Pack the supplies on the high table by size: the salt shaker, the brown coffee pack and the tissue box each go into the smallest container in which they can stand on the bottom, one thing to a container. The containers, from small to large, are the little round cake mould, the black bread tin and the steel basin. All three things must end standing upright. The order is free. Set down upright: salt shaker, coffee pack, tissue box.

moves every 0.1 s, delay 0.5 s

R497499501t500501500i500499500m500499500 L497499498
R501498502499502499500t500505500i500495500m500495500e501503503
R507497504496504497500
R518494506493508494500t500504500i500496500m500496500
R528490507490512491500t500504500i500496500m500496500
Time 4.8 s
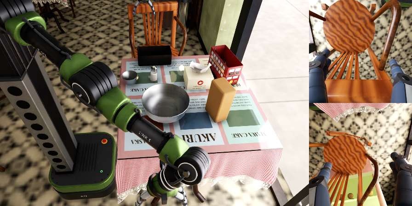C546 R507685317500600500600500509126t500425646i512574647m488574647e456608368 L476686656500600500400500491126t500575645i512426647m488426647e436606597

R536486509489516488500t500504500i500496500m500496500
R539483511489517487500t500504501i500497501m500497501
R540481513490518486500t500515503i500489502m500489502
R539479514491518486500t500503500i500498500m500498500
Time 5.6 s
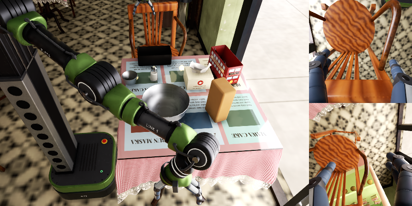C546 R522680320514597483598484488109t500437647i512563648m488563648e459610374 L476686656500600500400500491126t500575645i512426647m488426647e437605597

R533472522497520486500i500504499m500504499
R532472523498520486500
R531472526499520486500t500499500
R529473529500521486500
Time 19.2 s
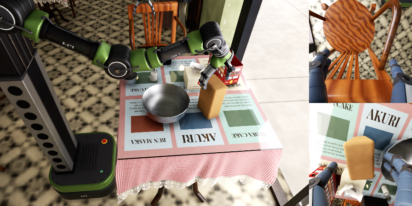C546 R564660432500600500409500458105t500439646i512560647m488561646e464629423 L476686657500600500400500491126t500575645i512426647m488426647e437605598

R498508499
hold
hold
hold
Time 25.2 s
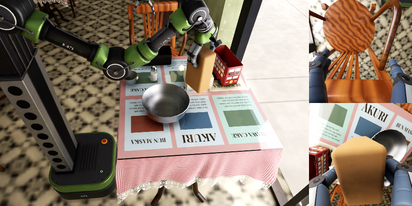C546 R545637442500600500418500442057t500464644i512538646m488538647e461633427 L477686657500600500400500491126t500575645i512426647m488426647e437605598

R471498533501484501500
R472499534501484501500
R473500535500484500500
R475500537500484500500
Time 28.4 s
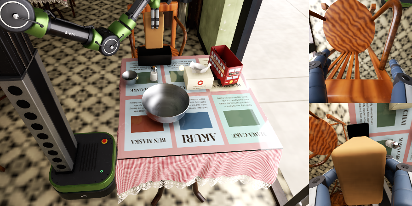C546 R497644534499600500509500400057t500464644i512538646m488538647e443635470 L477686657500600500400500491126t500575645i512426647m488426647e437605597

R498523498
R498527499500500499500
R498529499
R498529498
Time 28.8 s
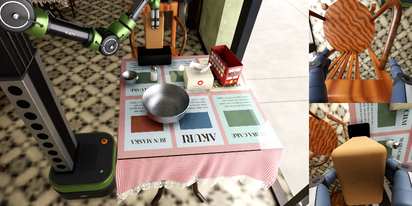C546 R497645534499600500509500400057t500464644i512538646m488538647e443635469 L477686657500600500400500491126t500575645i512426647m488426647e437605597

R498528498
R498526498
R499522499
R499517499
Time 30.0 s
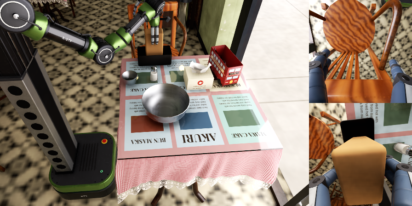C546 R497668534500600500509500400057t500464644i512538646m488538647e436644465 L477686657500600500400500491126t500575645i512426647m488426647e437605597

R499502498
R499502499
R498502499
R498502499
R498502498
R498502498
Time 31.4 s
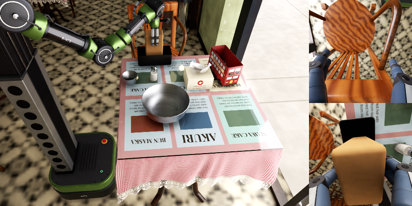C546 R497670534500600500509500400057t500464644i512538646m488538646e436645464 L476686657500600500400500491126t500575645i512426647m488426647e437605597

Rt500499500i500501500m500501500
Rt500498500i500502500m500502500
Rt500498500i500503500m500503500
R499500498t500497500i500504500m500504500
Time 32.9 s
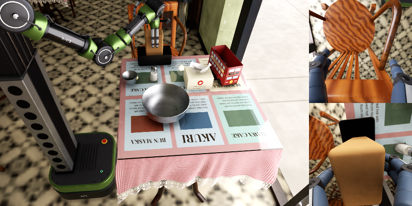C546 R497670534501600500509500400089t500446645i512552647m488552647e436645464 L477686657500600500400500491126t500575645i512426647m488426647e437605597

R499455498
R499452496
R499453490
R498459481
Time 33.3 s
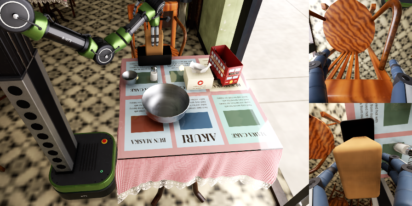C546 R497667534501600500509500400089t500446645i512552646m488552647e437644465 L477686657500600500400500491126t500575645i512426647m488426647e437605597

R498469470
R499481461
R499492455
R500501452
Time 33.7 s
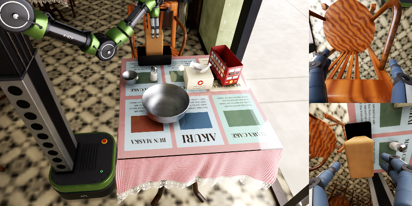C546 R497653534501600500509500400089t500446645i512552646m488552647e440640467 L477686657500600500400500491126t500575645i512426647m488426647e437605597

R499507451
R498512452500500501500
R496517454
R496521457
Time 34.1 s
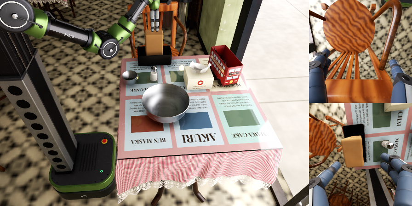C546 R497642525501600500508500400089t500446645i512552646m488552647e443639464 L477686657500600500400500491126t500575645i512426647m488426647e437605597

R497526460
R497531465
R498536470
R499540476
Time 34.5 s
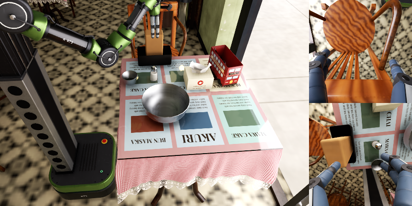C546 R498644511501600500508500400089t500446645i512552646m488552647e442644458 L477686657500600500400500491126t500575645i512426647m488426647e437605597

R499540482
R499538488
R499532493
R499525496
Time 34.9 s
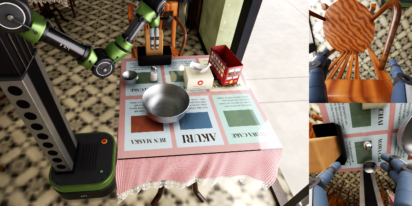C546 R497652498500600501509501400089t500446645i512552646m488552647e439651449 L476686657500600500400500491126t500575645i512426647m488426647e437605597

R499516497
hold
R499503498
hold
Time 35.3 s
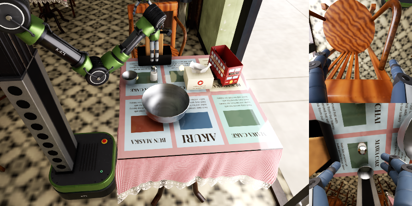C546 R497666491500600500508500400089t500446645i512552646m488552647e431657443 L476686657500600500400500491126t500575645i512426647m488426647e437605597

hold
hold
R499504499t500506500i500495500m500495500
R499511499
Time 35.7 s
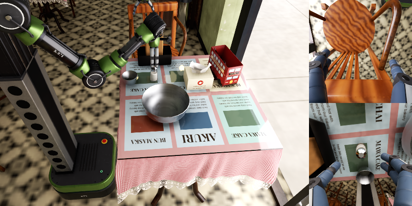C546 R497672491500600500509500400089t500446645i512552646m488552647e430659442 L476686657500600500400500491126t500575645i512426647m488426647e437605597

R499520498t500506500i500495500m500495500
R499527498t500506500i500495500m500495500
R499531499i500495500m500495500
R499532500t500504500i500497500m500497500
R499529500t500511500i500492500m500492500
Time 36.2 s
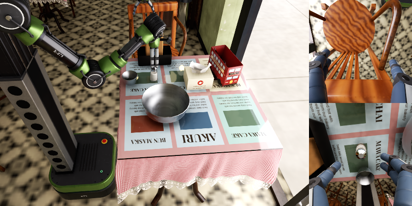C546 R497673491500600500508500400085t500449645i512550646m488550647e430659442 L476686657500600500400500491126t500575645i512426647m488426647e437605597

R498526499t500501500i500498500m500498500
R498520499
R498515499i500502500
hold
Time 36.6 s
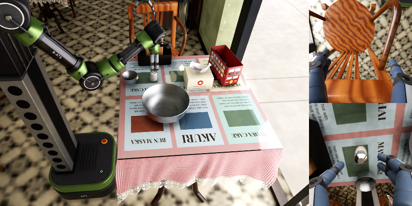C546 R497683491500600500509500400072t500456645i512544646m488544647e426661440 L476686657500600500400500491126t500575645i512426647m488426647e437605597

hold
R499500499
hold
hold
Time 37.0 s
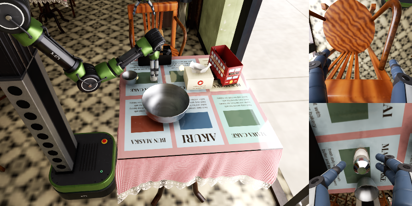C546 R497691491500600500508500400067t500457645i512542646m488542647e424662439 L476686657500600500400500491126t500575645i512426647m488426647e437605597

Rt500505500i500495500m500495500
hold
Rt500505500i500495500m500495500
Rt500505500i500495500m500495500
Rt500505500i500495500m500495500
Rt500505500i500495500m500495500
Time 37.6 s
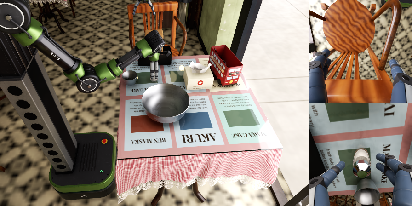C546 R497692491500600500509500400067t500458645i512542646m488541647e423663439 L476686657500600500400500491126t500575645i512426647m488426647e437605597

Rt500505500i500495500m500495500
Rt500504500i500495500m500495500
Rt500504500i500495500m500495500
Rt500504500i500495500m500495500
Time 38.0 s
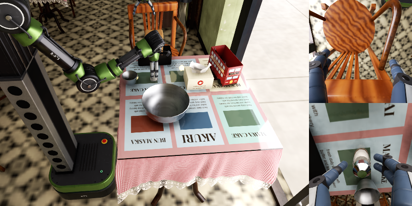C546 R497692491500600500509500400054t500464645i512535647m488535647e423663439 L476686657500600500400500491126t500575645i512426647m488426647e437605597

Rt500504500i500495500m500495500
Rt500504500i500495500m500495500
Rt500504500i500495500m500495500
Rt500504500i500495500m500495500
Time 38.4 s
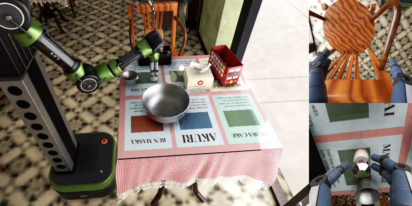C546 R497692491500600500508500400045t500469645i512531647m488530647e423663439 L476686657500600500400500491126t500575645i512426647m488426647e437605597

Rt500499500i500499500m500499500
Rt500507498i500494498m500494498
Rt500516495i500488496m500488496
Rt500522492i500483495m500484495
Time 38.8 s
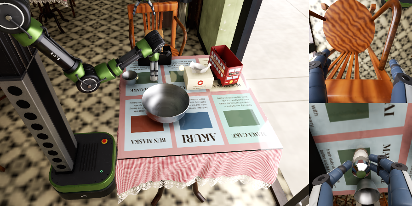C546 R497692491500600500508500400035t500473645i512526647m488525647e423663439 L476686657500600500400500491126t500575645i512426647m488426647e437605597

Ri500484495m500485495
R499499499i500483495m500484495
hold
hold
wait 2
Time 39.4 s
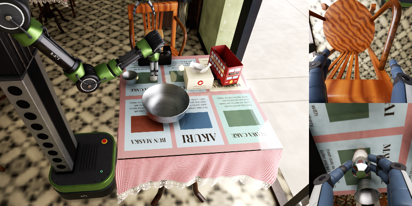C546 R497692491500600500509500400030t500476645i512524646m488522646e423663439 L476686657500600500400500491126t500575645i512426647m488426647e437605597

hold
R500499499
hold
hold
R499499499
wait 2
R498496499
R498492499
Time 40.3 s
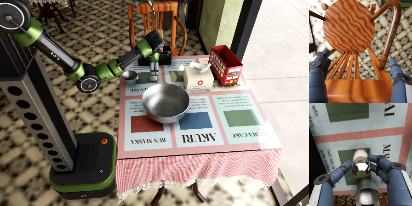C546 R497692491500600500509500400030t500476644i512524647m488522646e423662439 L476686657500600500400500491126t500575645i512426647m488426647e437605597

R498486499
R498480498
R496475498
R493471498
R489469498
R486470498499500500500
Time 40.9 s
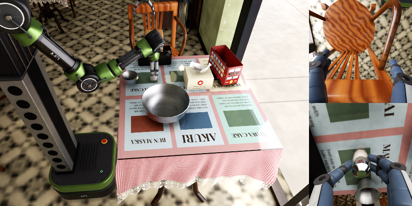C546 R497691491500600500508500400030t500476644i512524647m488522646e424662439 L476686657500600500400500491126t500575645i512426647m488426647e437605597

R481473497
R478475496
R474479495
R472482494
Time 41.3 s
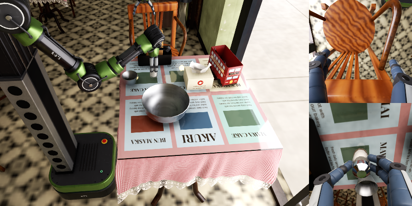C546 R496683491500600500509500400030t500476644i512524647m488522646e425662440 L476686657500600500400500491126t500575645i512426647m488426647e437605597

R470486494
R469489495
R468493495
R467497495i500482494
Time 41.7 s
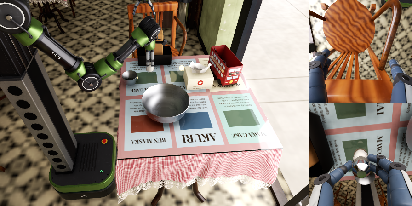C546 R491675490500600500508500400030t500476644i512524647m488522646e424662440 L476686657500600500400500491126t500575645i512426647m488426647e437605597

R468502494
R470507494
R474514494
R479520495
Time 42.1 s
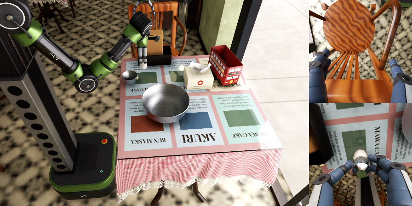C546 R481669488500600499508499400030t500476644i512524647m488522646e419665439 L476686657500600500400500491126t500575645i512426647m488426647e437605597

R485526496
R490529498
R494528499
R496526499
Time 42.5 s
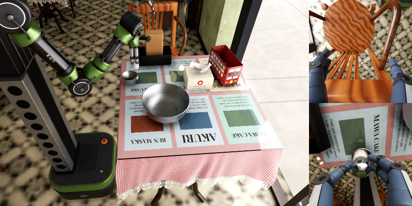C546 R471670487500600499508499400030t500476644i512524647m488522646e411668436 L476686657500600500400500491126t500575645i512426647m488426647e437605597

R498522499
R498519499
R499514499
R498509499
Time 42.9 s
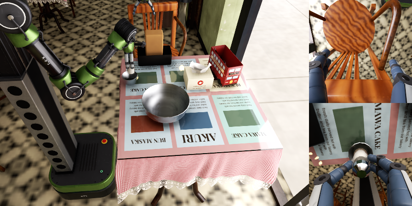C546 R466678486500600499508499400030t500476644i512524647m488522646e405670433 L476686657500600500400500491126t500575645i512426647m488426647e437605597

R498505499
hold
hold
hold
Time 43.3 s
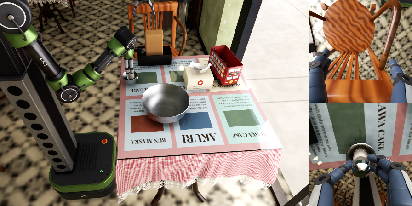C546 R466686486500600499508499400030t500476644i512524647m488522646e401671431 L476686657500600500400500491126t500575645i512426647m488426647e437605597

hold
R498501499
R498502499
R497504499
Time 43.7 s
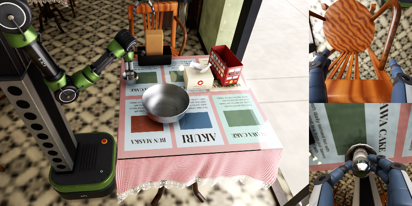C546 R466689486500600499508499400030t500476644i512524647m488522646e400671430 L476686657500600500400500491126t500575645i512426647m488426647e437605597

R497504499
R498504499
R499503499
R499503498
R499502498
R499503498
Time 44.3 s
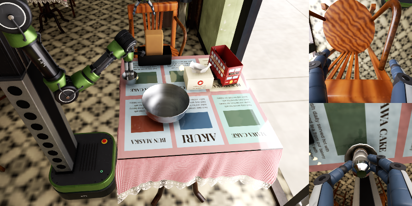C546 R465690486500600499508499400030t500476644i512524647m488522646e399671430 L476686657500600500400500491126t500575645i512426647m488426647e437605597

R499499499
hold
hold
hold
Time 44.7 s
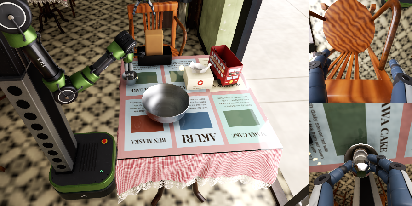C546 R465691486500600499508499400030t500476644i512524646m488522646e398671429 L476686657500600500400500491126t500575645i512426647m488426647e437605597

hold
hold
Rt500511497i500490497m500491497
R499500498t500501500i500499500m500499500
Rt500499500i500501500m500501500
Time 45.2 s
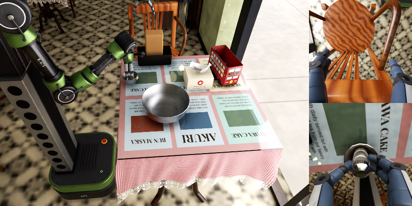C546 R465691486500600499508499400030t500476644i512524646m488522646e398671430 L476686657500600500400500491126t500575645i512426647m488426647e437605597

Rt500498500i500503500m500503500
Rt500497500i500504500m500504500
R499500499t500493500i500507500m500509500
Rt500490500i500508500m500510500
Rt500493500
Ri500504500
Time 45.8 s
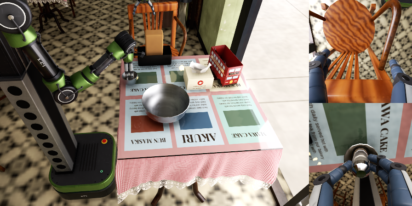C546 R465691486500600499508499400033t500474645i512525647m488523647e398671429 L476686657500600500400500491126t500575645i512426647m488426647e437605597

hold
Rt500499501
hold
hold
